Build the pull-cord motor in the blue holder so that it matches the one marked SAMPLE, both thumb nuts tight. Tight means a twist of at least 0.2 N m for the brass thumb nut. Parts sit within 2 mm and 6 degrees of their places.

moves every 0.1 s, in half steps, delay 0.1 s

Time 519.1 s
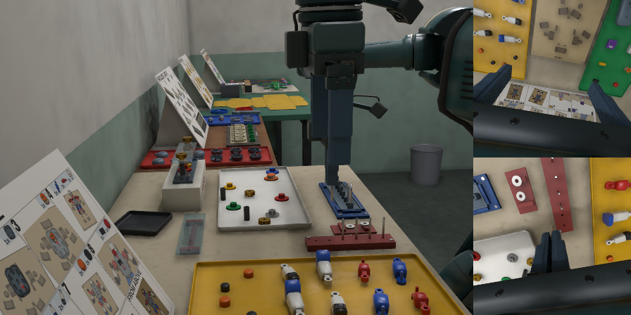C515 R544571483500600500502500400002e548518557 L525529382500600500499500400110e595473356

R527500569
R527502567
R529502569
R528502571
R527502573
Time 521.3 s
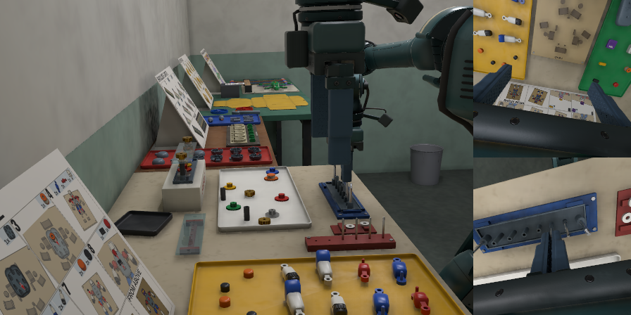C515 R562586529501600501502501400002e586522601 L525529382500600500499500400110e595473356

R497502501
hold
R498502499
R500504500
R500504500
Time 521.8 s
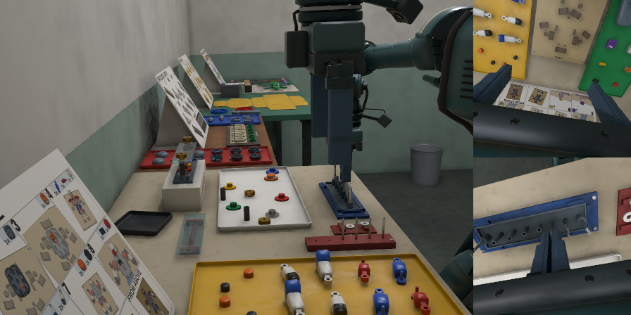C515 R561586530501600501502501400002e586522601 L525529382500600500499500400110e595473356

R500504500
R499504502
R499506502
R499508502
R499508502
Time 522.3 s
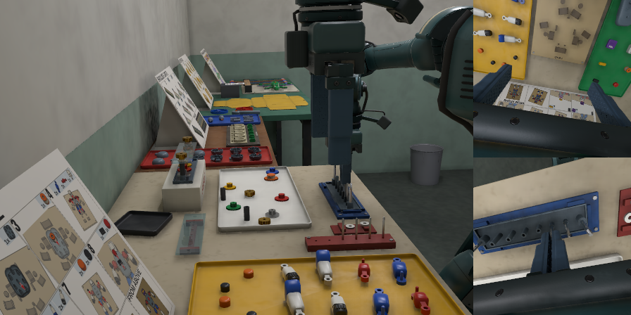C515 R561588530501600500502500400002e586522601 L525529382500600500499500400110e595473356

R499506502
R499506502
hold
R500504500
R500504500
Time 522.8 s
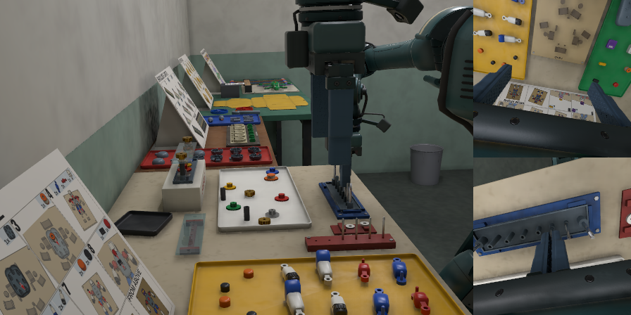C515 R561589530501600500502500400002e586523601 L525529382500600500499500400110e595473356

R500506500
hold
R500504500
hold
hold
R500500500
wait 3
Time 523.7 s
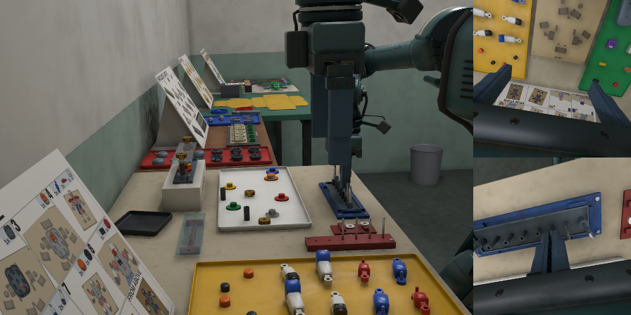C515 R561590530501600501501501400002e586523601 L525529382500600500499500400110e595473356

R500500500500500500514
R500500500500500500509
hold
hold
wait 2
R500490500
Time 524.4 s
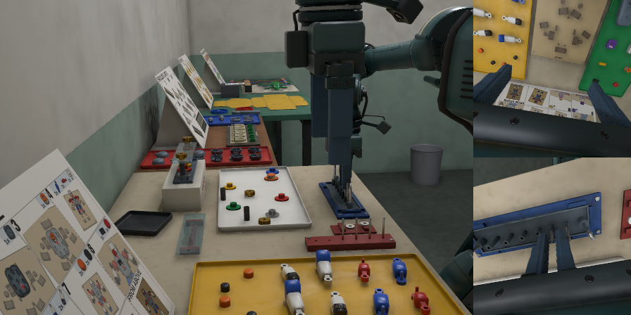C515 R561590530501600501501501400011e586523601 L525529382500600500499500400110e595473356

R500478500
R498462499
R497448492
R493450469
R485464445
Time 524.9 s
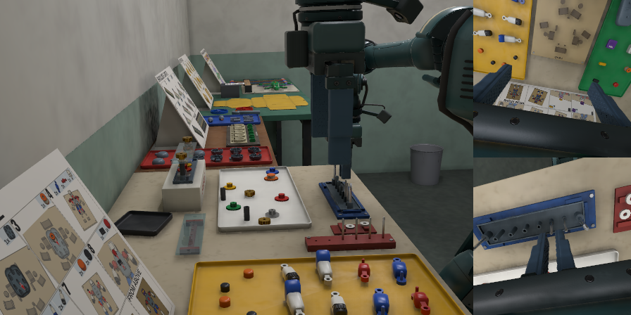C515 R561582529501600501501501400011e585521601 L525529382500600500499500400110e595473356

R480484430
R483498424
R484504421
R481504422e431504430
R481502422
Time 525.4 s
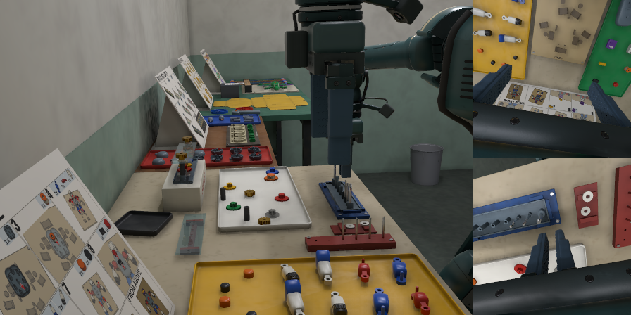C515 R557578511501600501502501400011e566522586 L525529382500600499499499400110e595473356

R481500422
R481500422
R481498422
R481500424
R482506426
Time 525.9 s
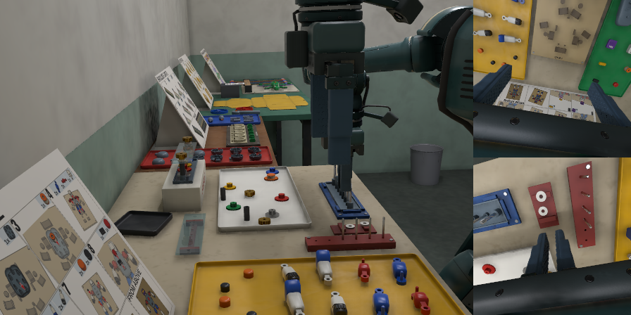C515 R552578489501600501501501400011e551523565 L525529382500600500499500400110e595473356

R485526440
R489544457
R496550477
R498544493
R500532500
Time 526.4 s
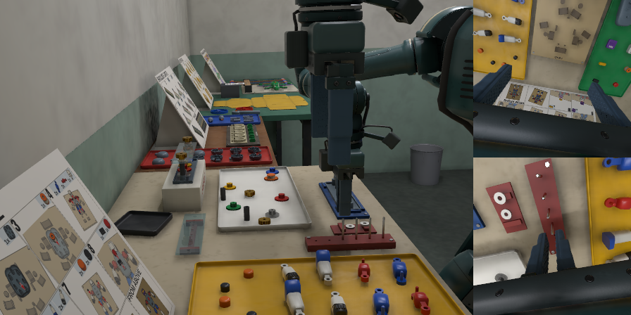C515 R549586475501600501501501400011e547528551 L525529382500600500499500400110e595473356

R500520500
hold
R500502500
hold
hold
R499500502500500500488
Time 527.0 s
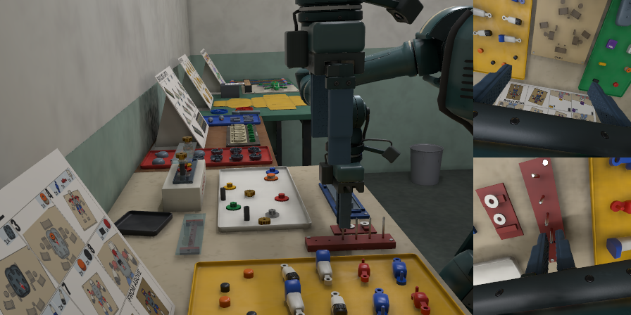C515 R549591475501600501501501400011e548530551 L525529382500600500499500400110e595473356

hold
R499498502
hold
hold
hold
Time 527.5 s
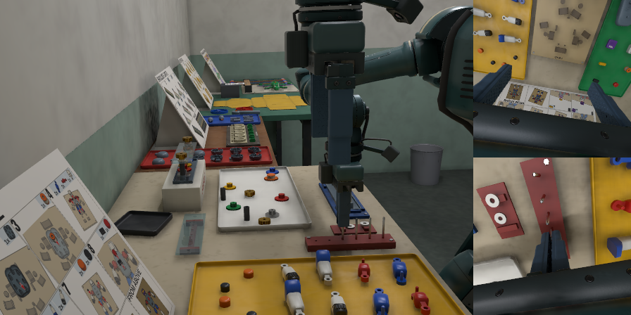C515 R548590476501600501501501400002e548530551 L525529382500600500499500400110e595473356

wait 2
R500490500
R499478502
R499460502
R499448502
R500434504
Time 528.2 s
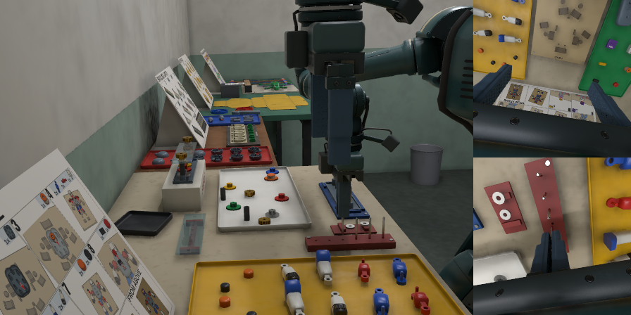C515 R548584476501600501502501400002e547528552 L525529382500600500499500400110e595473356

R504432510
R509444532
R513462555
R514480568
R516494573
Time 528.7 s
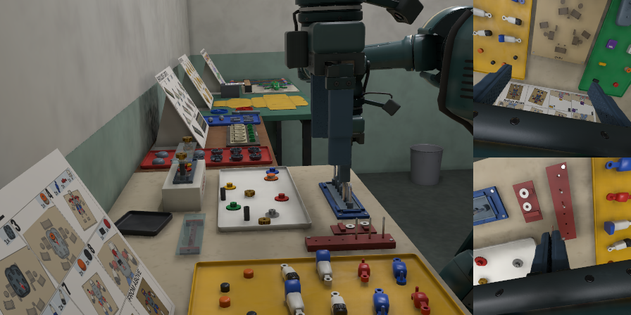C515 R550570484500600500502500400002e548520558 L525529382500600500499500400110e595473356

R518500574
R518500574
R516500575
R515500577
R516500575
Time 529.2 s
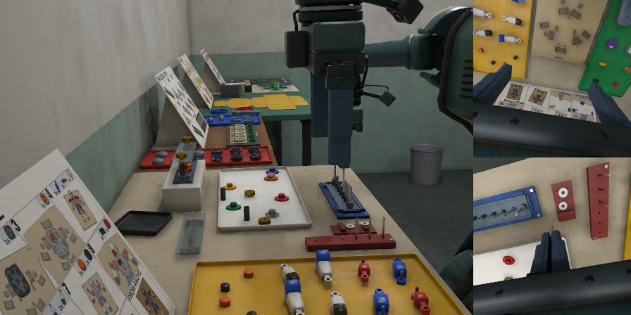C515 R554570505500600500502500400002e559519579 L525529382500600500499500400110e595473356

R517500576
R517502576
R519502578
R519506578
R516512573
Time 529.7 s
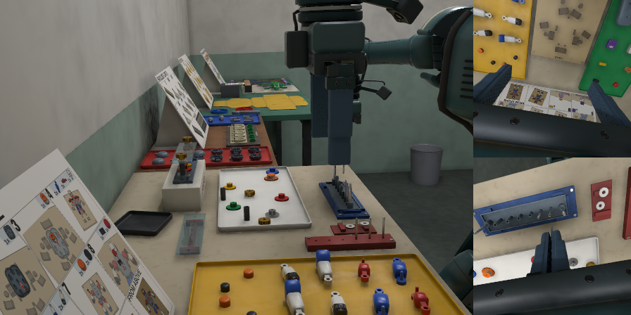C515 R559570526501600500502500400002e579518597 L525529382500600500499500400110e595473356

R512530552
R507548531
R501552513
R501544503
R501530498
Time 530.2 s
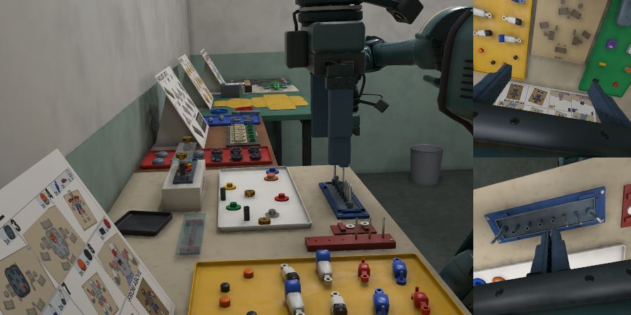C515 R561580536501600501502501400002e594520605 L525529382500600500499500400110e595473356

R498520499
hold
hold
hold
R501500498
Re496494499
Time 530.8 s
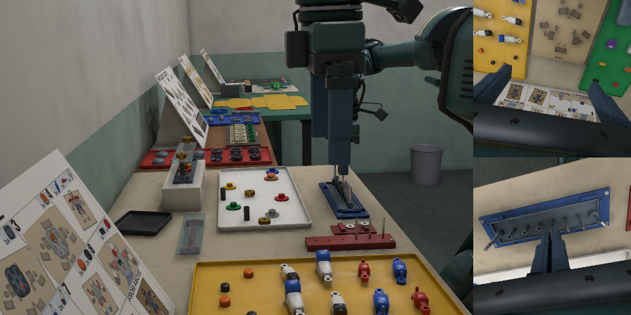C515 R561584536501600501501501400002e593521604 L525529382500600500499500400110e595473356

R501502496
hold
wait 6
R502502501
R502504501
R500506500
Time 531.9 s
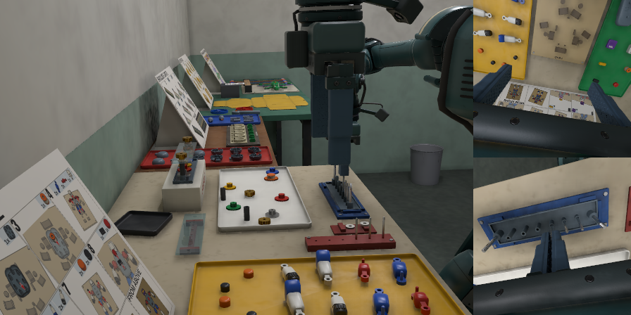C515 R561584535501600501501501400002e593521604 L525529382500600500499500400110e595473356

hold
R500504500
R500504500
R500506500
R500508500
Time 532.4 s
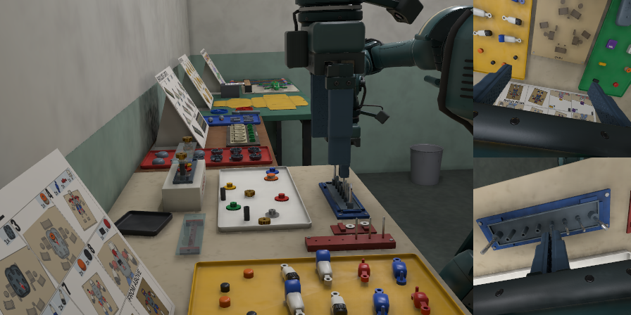C515 R561585535501600501501501400002e593521604 L525529382500600500499500400110e595473356

R500510500
R500510500
R500508500
R500506500
hold
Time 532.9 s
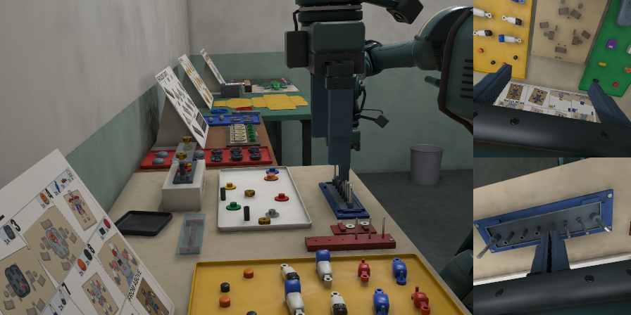C515 R561588535501600501501501400002e593522604 L525529382500600500499500400110e595473356

R498504499
hold
R500504500
R502504501
R502504501
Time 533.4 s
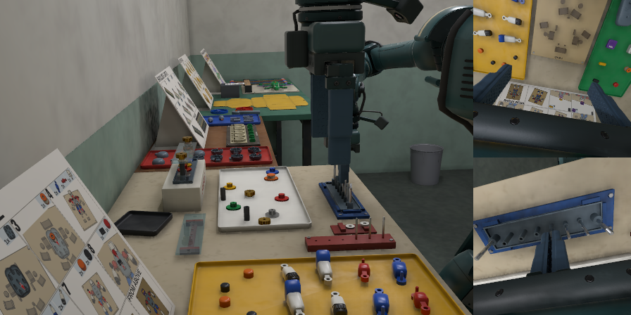C515 R561589535501600501502501400002e592523604 L525529382500600500499500400110e595473356

R500504500
hold
hold
R500500500
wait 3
R500500500500500500515
R500500500500500500509
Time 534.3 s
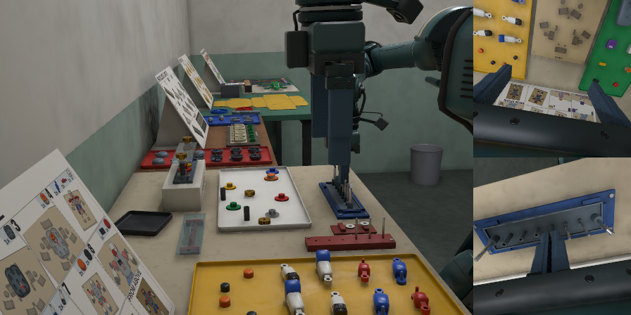C515 R561589535501600501501501400002e592523604 L525529382500600500499500400110e595473356

hold
hold
hold
hold
hold
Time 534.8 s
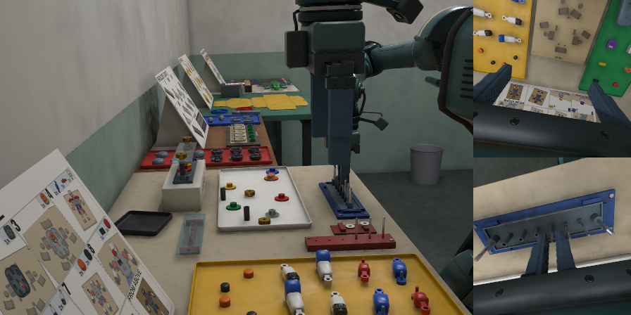C515 R561589535501600501501501400011e592523604 L525529382500600500499500400110e595473356

R502492501
R503480499
R501462498
R497450492
R494454472
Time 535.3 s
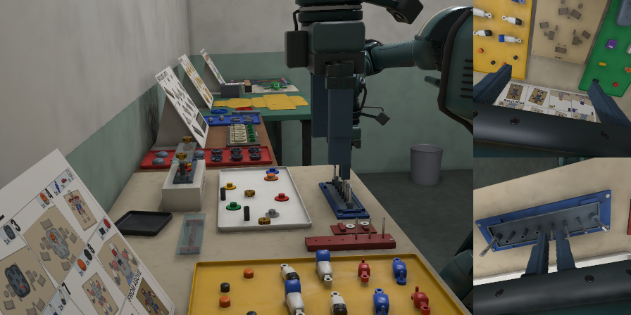C515 R562585535501600501502501400011e593521604 L525529382500600500499500400110e595473356

R493466448
R490482432
R491496425
R492500424
R492500424e424508438
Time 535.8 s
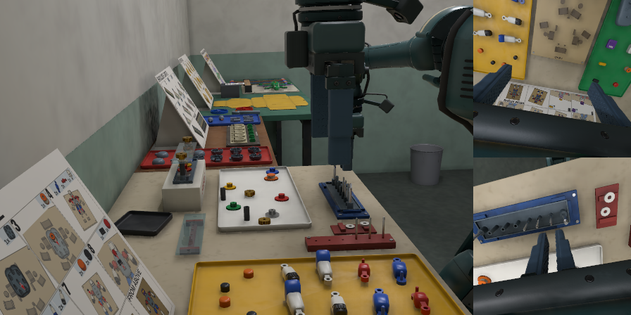C515 R560577521501600501502501400011e577522595 L525529382500600500499500400110e595473356

R491502425
R491504425
R493504426
R493502426
R491502425
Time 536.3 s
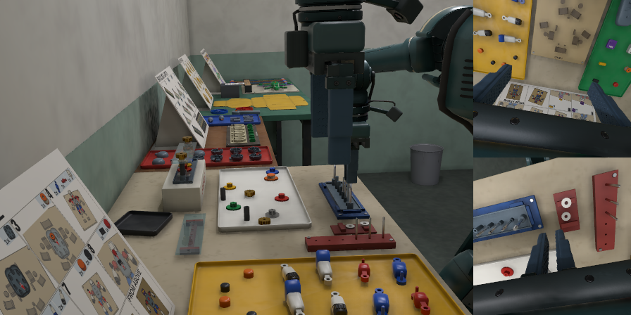C515 R558578501501600501501501400011e558525576 L525529382500600500499500400110e595473356

R491502425
R490502427
R489506431
R492526445
R495544464
